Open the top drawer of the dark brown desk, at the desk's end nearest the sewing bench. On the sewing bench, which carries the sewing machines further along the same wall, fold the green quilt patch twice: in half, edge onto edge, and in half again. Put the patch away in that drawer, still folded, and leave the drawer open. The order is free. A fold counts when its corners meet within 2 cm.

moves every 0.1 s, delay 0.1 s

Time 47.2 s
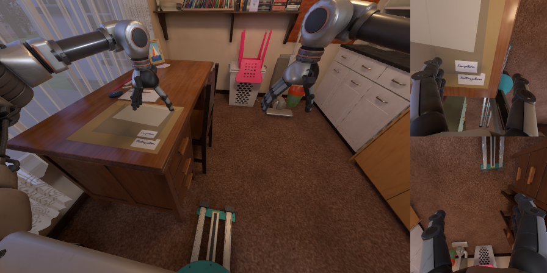C543 R571565362500600500402500519126t500425645i523574647m500574647r477574647e617522294 L446576381500600500598500481126t500576645i523426647m500426647r477426647e385530327

hold
R492508502501500505500t500506500i500494500m500494500r500494500
R480520504502500512500t500511500i500489500m500489500r500489500
R473528505503500517500t500511500i500489500m500489500r500489500
R471530506504500519500t500509499i500490499m500490499r500490499
R471529506504500519500t500507499i500489499m500489499r500489499
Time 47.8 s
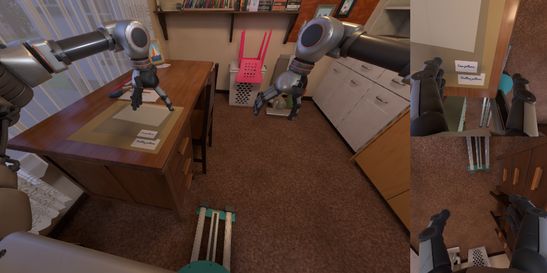C543 R558578365475597505405474519104t500437645i523559647m500559647r477559647e621532295 L446576381500600500598500481126t500576645i523426647m500426647r477426647e385530327

R471529506503500519500t500506500i500489500m500489500r500489500
R471530506503500519500t500506500i500488500m500488500r500488500
R471531505504500519500t500507500i500487500m500487500r500487500
R471531506504500519500t500508500i500488500m500488500r500488500
R470530506504500519500t500509500i500488500m500488500r500488500
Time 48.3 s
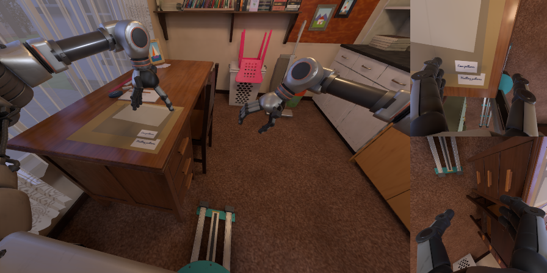C543 R541594368444582511420443516078t500446645i523541647m500541647r477541647e624551296 L446576381500600500598500481126t500576645i523426647m500426647r477426647e385530327

R470531506504500519500t500510499i500495500m500495500r500495500
R470531506504500519500t500510500i500495500m500495500r500495500
R470531506504500519500t500511500
R470531506504500519500t500511500
R470531506504500519500t500503500i500497500m500497500r500497500
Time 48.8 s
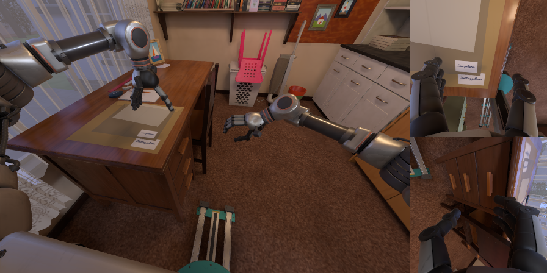C543 R526608372421560514441420512059t500459645i523535647m500535647r477535647e621576296 L446576381500600500598500481126t500576645i523426647m500426647r477426647e385530327

R470532506504501519500t500511498i500492499m500492499r500492499
R469532506504501519500t500501500i500499500m500499500r500499500
R469532506504500518500t500509499i500498500m500498500r500498500
R471529505504500518500t500499500i500504500m500504500r500504500
R475526504504501519500t500499500i500503500m500503500r500503500
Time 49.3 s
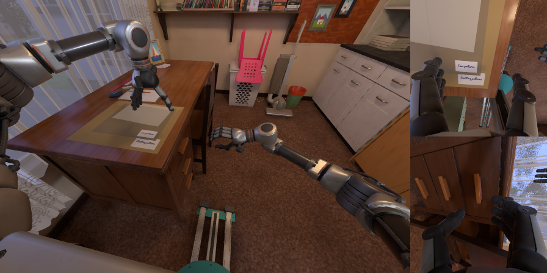C543 R508625375405526517475403505050t500465644i523533646m500533646r477533646e607604293 L446576381500600500598500481126t500576645i523426647m500426647r477426647e385530327

R480522504504501519500
R482518503504501519500
R476518504503501514500
R466521506501501508500
R459519507
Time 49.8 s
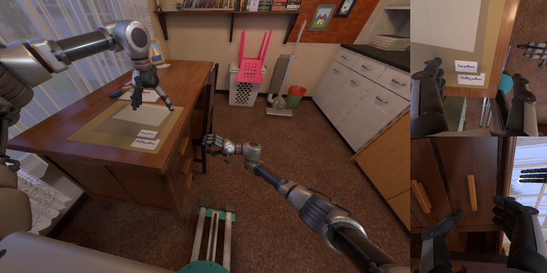C543 R494636378402500518500400500053t500464645i523534646m500534646r477534646e584620291 L446576381500600500598500481126t500576645i523426647m500426647r477426647e385530327

R457513508
R462506507
R468502506
R474500505
R478500504
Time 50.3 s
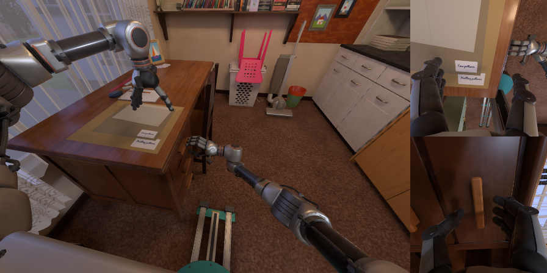C543 R476638382402500518500400500053t500464645i523534646m500534646r477534646e565619296 L446576381500600500598500481126t500576645i523426647m500426647r477426647e385530327

R485500503
hold
hold
hold
hold
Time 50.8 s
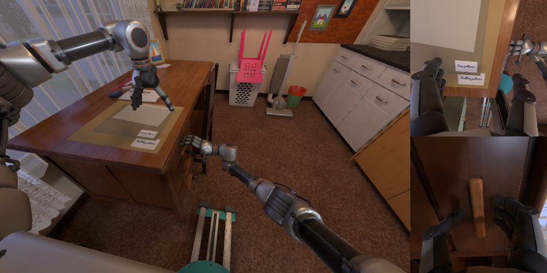C543 R473638382402501519499400500053t500464645i523534646m500534646r477534646e562618296 L446576381500600500598500481126t500576645i523426647m500426647r477426647e385530327

Rt500505500i500495500m500495500r500495500
hold
hold
Rt500505500i500495500m500495500r500495500
Rt500505500i500495500m500495500r500495500
hold
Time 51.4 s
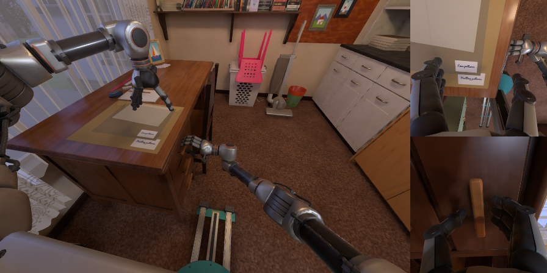C543 R473638382402501519499400500040t500470645i523528646m500528646r477528646e562618296 L446576381500600500598500481126t500576645i523426647m500426647r477426647e385530327

Rt500505500i500495500m500495500r500495500
Rt500504500i500496500m500496500r500496500
Rt500504500i500496500m500496500r500496500
Rt500504500i500496500m500496500r500496500
Rt500504500i500496500m500496500r500496500
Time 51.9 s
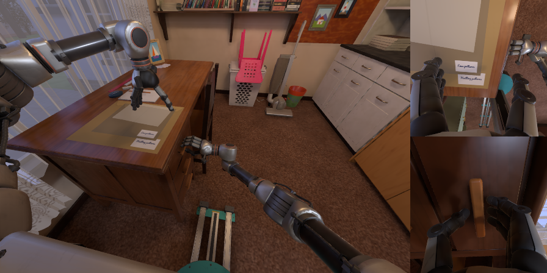C543 R473638382402501519499400500029t500475645i523522646m500522646r477522646e562618296 L446576381500600500598500481126t500576645i523426647m500426647r477426647e385530327

Rt500504500i500496500m500496500r500496500
Rt500504500i500496500m500496500r500496500
Rt500504500i500496500m500496500r500496500
Rt500504500i500496500m500496500r500496500
Rt500504500i500495500m500495500r500495500
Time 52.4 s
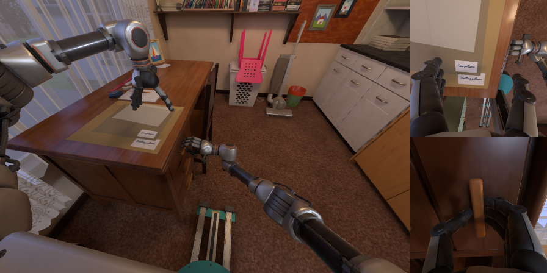C543 R473638382402500519500400500018t500481645i523517647m500517647r477517647e562618296 L446576381500600500598500481126t500576645i523426647m500426647r477426647e385530327

Rt500499500i500499500m500499500r500499500
Rt500511496i500494498m500494498r500494498
Rt500522490i500489495m500489495r500489495
Rt500528485i500485493m500485493r500485493
Ri500485494m500485494r500485494
Rt500527486i500484494m500484494r500484494
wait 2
R502500499
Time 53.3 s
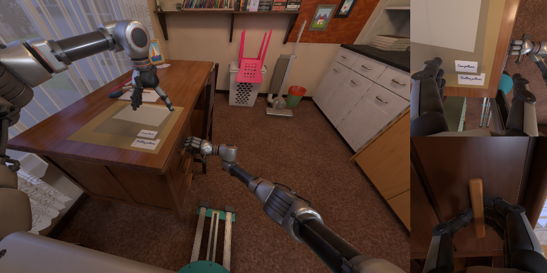C543 R473638382402500519500400500014t500484644i523515646m500515646r477515646e562618296 L446576381500600500598500481126t500576645i523426647m500426647r477426647e385530327

R507500499
R513500497
R522500496
R530500495
R538500493
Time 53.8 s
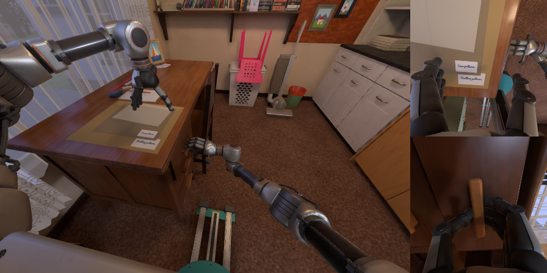C543 R481638381402501519499400500014t500483644i523515646m500515646r477515646e570620294 L446576381500600500598500481126t500576645i523426647m500426647r477426647e385530327

R545500492
R550500491
R553500490
R554500490
R554500490
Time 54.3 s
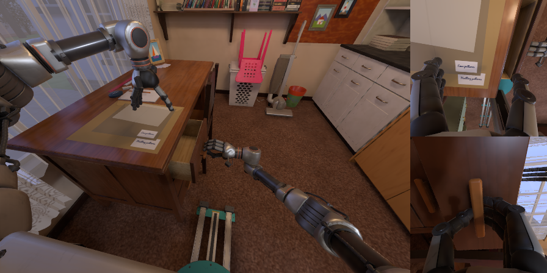C543 R507638376402501519499400500014t500483644i523515646m500515646r477515646e591622287 L446576381500600500598500481126t500576645i523426647m500426647r477426647e385530327

R554500490
R553500491
R550500491
R546500492
R539500493500501500500
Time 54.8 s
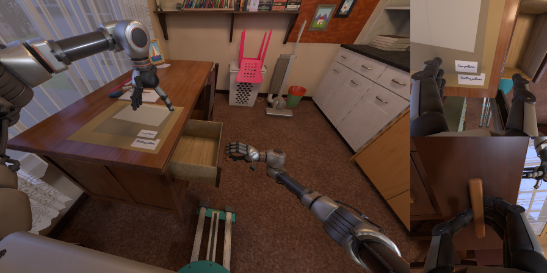C543 R536638370402501519500400500014t500483644i523515646m500515646r477515646e607620279 L446576381500600500598500481126t500576645i523426647m500426647r477426647e385530327

R533500494
R526500495
R519500496
R510500498
hold
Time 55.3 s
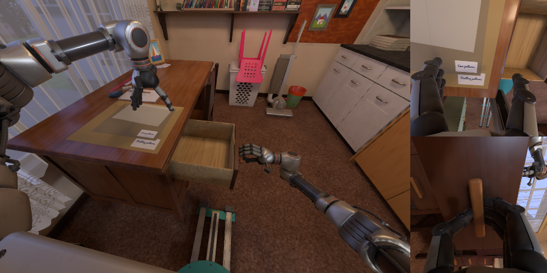C543 R547638368402500520500400500014t500483644i523515646m500515646r477515646e612618275 L446576381500600500598500481126t500576645i523426647m500426647r477426647e385530327

R500500500
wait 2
Li500494498r500495498
Li500485492r500485492
Li500484492r500483491
Li500478485r500478486
Li500484489r500484489
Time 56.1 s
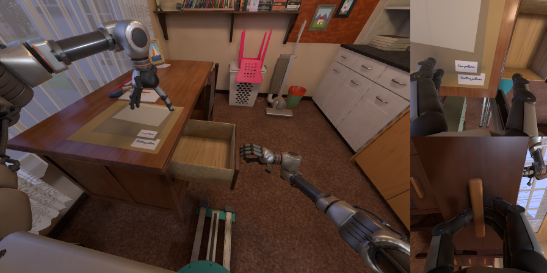C543 R547638368402500520500400500014t500483644i523515646m500515646r477515646e612618276 L446576381500600500598500481126t500576645i523409638m500426647r477409638e385530327

Li500489491r500489492
Lr500495496
hold
Rt500520491i500489496m500489496r500489496 Li500496497
Rt500506498i500497499m500497499r500497499 Li500496496
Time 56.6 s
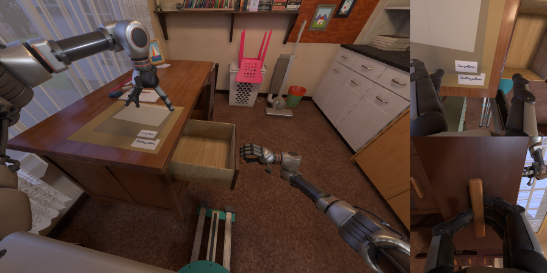C543 R547638368402500520500400500014t500483644i523515646m500515646r477515646e612618276 L446576381500600500598500481126t500576645i523401633m500426647r477397629e385530327

Rt500499500i500501500m500501500r500501500
Rt500499500i500501500m500501500r500501500 Li500499499
Rt500498500i500502500m500502500r500502500
Rt500498500i500502500m500502500r500502500
Rt500494500i500507500m500507500r500507500
Rt500487500i500512500m500512500r500512500
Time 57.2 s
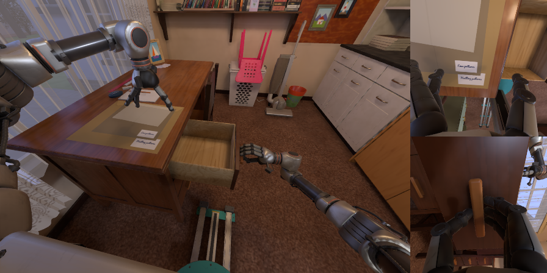C543 R547638368402501520500400500022t500479644i523519647m500519647r477519647e612618276 L446576381500600500598500481126t500576645i523397629m500426647r477397629e385530327

Rt500489500
hold
hold
hold
Ri500501500
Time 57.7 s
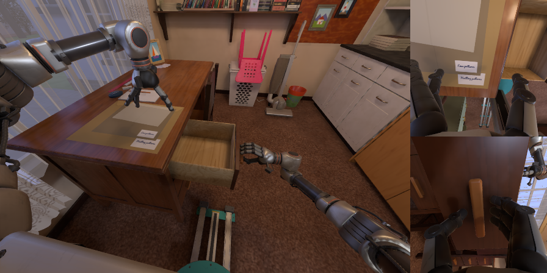C543 R547638368402501520500400500043t500468644i523530647m500530647r477530647e612618276 L446576381500600500598500481126t500576645i523397629m500426647r477397629e385530327

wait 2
R522500496t500497500i500504500m500504500r500504500 L511496495500493500500t500497500m500503500
R542498491t500491500i500509500m500509500r500509500 L523492490500486500500t500491500m500509500
R545488486500499499500t500486500i500514500m500514500r500514500 L528490488500483500500t500488500m500512500
R535478483501497498500t500482500i500517500m500517500r500517500 L527491488500483500500t500489500m500511500
R521478487506492492500t500481500i500519500m500519500r500519500 L526491488500483500500t500491500m500511500
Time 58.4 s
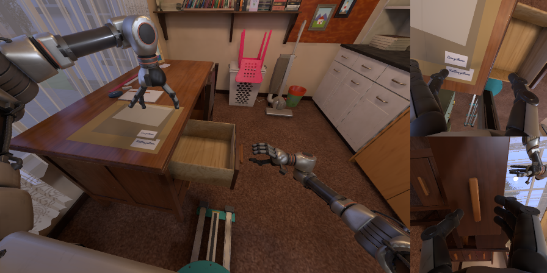C543 R565632362402504517496400498073t500454645i523545647m500545647r477545647e622613270 L458572376500600500600500508106t500563646i523397629m500439647r477397629e390527329

R510481491511487485500t500480500i500519500m500519500r500519500 L526491488500483500500t500493500m500511500
R506479491512484482500t500480501i500517500m500517500r500519500 L526491489500483500500t500494500m500511500
R507475489512484482500t500479500i500514500m500514500r500518499 L527491489500483499500t500494499m500511500
R508470487512484482500t500484500i500514500m500514500r500511500 L526491488500484499500t500493499m500511500e517488503
R508467485512483481500t500490499i500509500m500509500r500508500 L526491488499484500500t500493499m500511500
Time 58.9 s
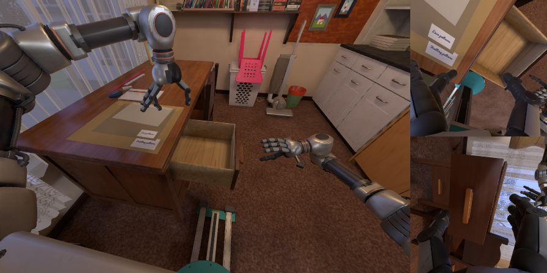C543 R569620356405532496471408474123t500428646i523569647m500569647r477570647e631597275 L472567370500600500593500536083t500555645i523397629m500454647r477397629e399521331

R508466484512483481500i500505499m500505499 L527491488499483500500t500492500m500511500
R508466483512484481500r500502500 L526492489500483500500t500491500m500512500
R508465483512484481500 L526491489500484500500t500491500m500510500
R508465483512483481500m500501500 L526490488500484499500t500491500m500505500
R507466483512483482500 L526491488500483499500t500491500m500504500
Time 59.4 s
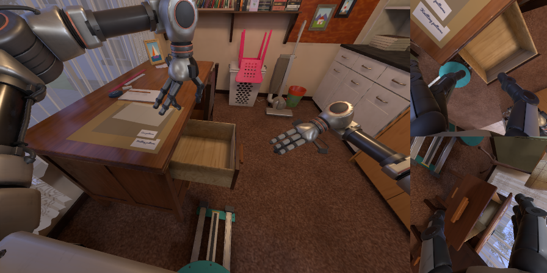C543 R574601345430568481453435440126t500424645i523574646m500574646r477574647e638578278 L488561362500600500575500567056t500543645i523397629m500469647r477397629e410516333

R507466483512483482500 L526492488500483500500t500490500
R507466483512484481500t500501500 L527491488500483500500t500496500
R507466483512484481500 L527491488500483500500t500493499i500502502m500513497r500501501e522487498
R506466482512484481500 L526491489500484500500t500498500i500499500m500500499r500500499e522487497
R506466482512484482500e502464500 L526491489500484499500t500495500m500498500e521489497
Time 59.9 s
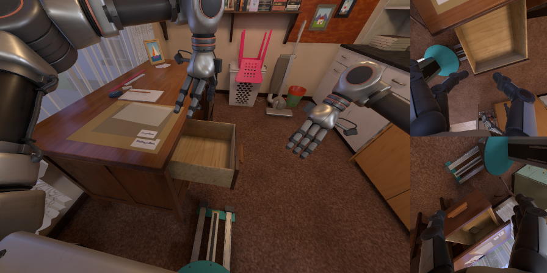C543 R578583335464592484458469415126t500425645i523574646m500574647r477574647e640561279 L502556356500600500549500587042t500535645i523397629m500476646r477399630e422509332

R507467483512484482500e503458495 L526491488500483499500t500496500
R507467482512484482500e502456493 L526491488500483500500r500498498
R507467481512484481500e500455491 L526491488500484500500r500498498
R506470483511485483500e499458489 L524492489500485499500
R504482490506491490500e499475492 L515496494500491499500
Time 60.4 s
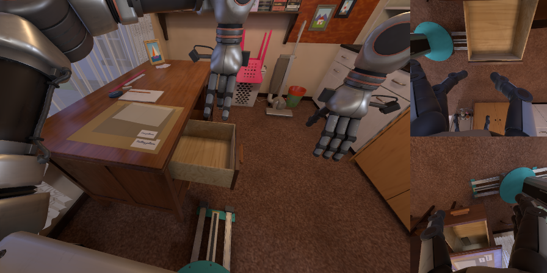C543 R583566326499600500479500402126t500425645i523574646m500574647r477574647e641537274 L516552349500600500521500598042t500531645i523398630m500472646r477402633e435504330

R501493497 L505498498500497500500r500498498
hold
R500501501500500500500 Lr500495495
L500500500
L500499500r500494495
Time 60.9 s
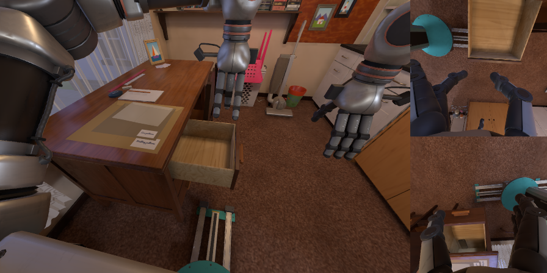C543 R583565326500600500480500402126t500425645i523574646m500574647r477574647e641535273 L516552349500600500520500598042t500531645i523398630m500472646r477402633e436504329

R500496500e500496501 L500496500e499496501
R500489500e500488501 L500489500r500497497e499489501
R500481500e500481500 L500482500r500498498e500481500
R500475500e499477501 L500476500e500478499
R500473500e499476501 L500473500e500477499
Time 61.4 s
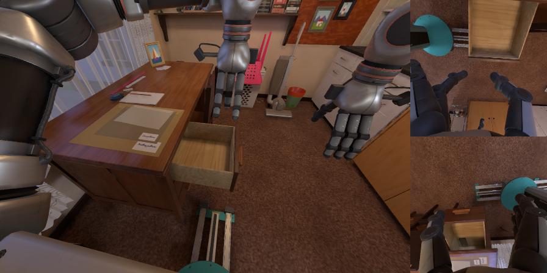C543 R583565326500600500480500402126t500425645i523574646m500574647r477574647e641535273 L516551349500600500520500598042t500531645i523398630m500472646r477398630e436504329

R500476500e499477501 L500476500e500477499
R500478500e499478501 L500477500e500478499
R500479500e499479501 L500479500e500479500
R500480500e500479500 L500480500e499479500
R500481500e500479500 L500481500e499480500
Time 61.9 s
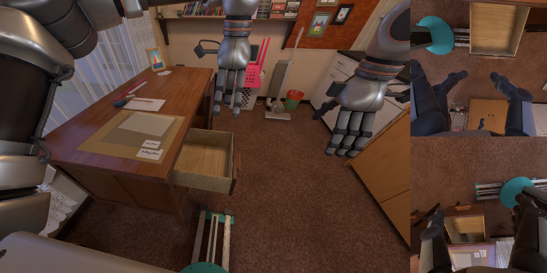C543 R583564326500600500480500402126t500425645i523574646m500574647r477574647e641536273 L516550349500600500520500598042t500531645i523398630m500472646r477398630e436504329

R500485500e501481500 L500485500e499482501
R500492500e501488500 L500492500e499488502
R500498500
hold
R500499500
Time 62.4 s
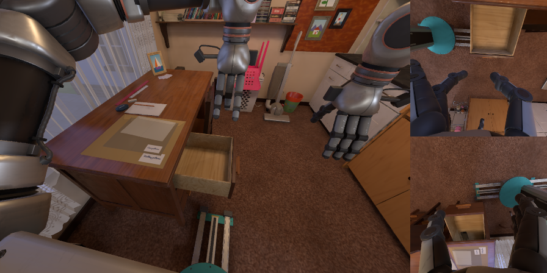C543 R583566326500600500480500402126t500425645i523574646m500574647r477574647e641536273 L516552349500600500520500598042t500531645i523398630m500472646r477398629e436504329

hold
hold
B498500500
B493500500
B487500500
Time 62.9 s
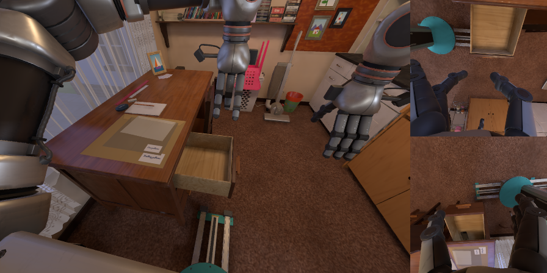C543 R583566326500600500480500402126t500425645i523574646m500574647r477574647e641535273 L516552349500600500520500598042t500531645i523398630m500472646r477398629e436504329

B480500500
B474500500
B467499500
B462499500
B456500500
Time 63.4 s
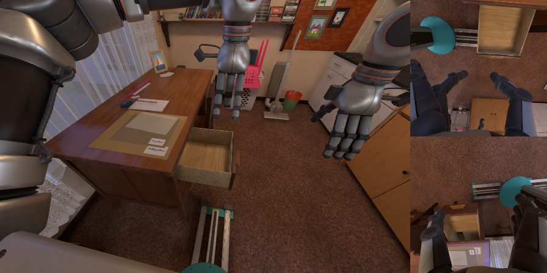C543 R583566326500600500480500402126t500425645i523574646m500574647r477574647e641535275 L516552349500600500520500598042t500531645i523398630m500472646r477398629e436504332

B451500500
B447500500
B443499500
B439499499
B435500499
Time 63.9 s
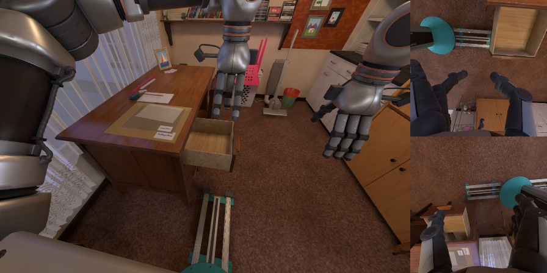C543 R583566326500600500480500402126t500425645i523574646m500574647r477574647e641535277 L516552349500600500520500598042t500531645i523398630m500472646r477398629e436504333

B433500500
B431499500
B429499500
B428500500
B429499500
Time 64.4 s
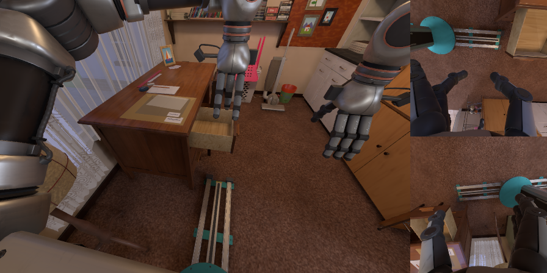C543 R583566326500600500480500402126t500425645i523574646m500574647r477574647e641535277 L516552349500600500520500598042t500531645i523398630m500472646r477398629e437504333

B429499500
B430500500
B431499500
B434499500
B436500499
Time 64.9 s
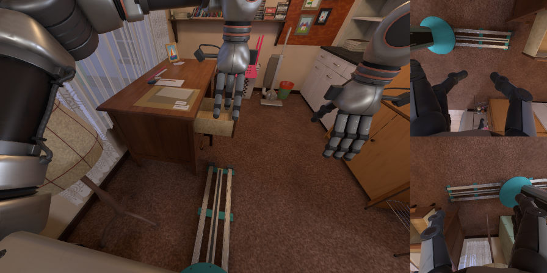C543 R583566326500600500480500402126t500425645i523574646m500574647r477574647e641535277 L516552349500600500520500598042t500531645i523398630m500472646r477398629e437504333

B440499499
B444499500
L501500501 B448500500
B452499500
B458499500
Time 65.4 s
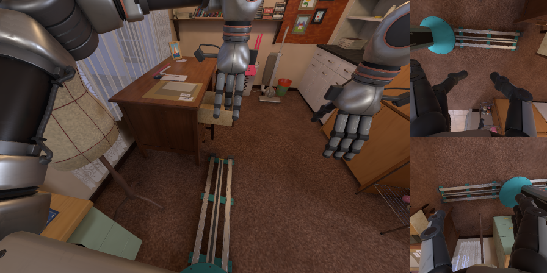C543 R583566326500600500480500402126t500425645i523574646m500574647r477574647e641535273 L516552349500600500520500598042t500531645i523398630m500472646r477398629e436504330

B464500500
B469500500
B475500500
B482500500
B488499500
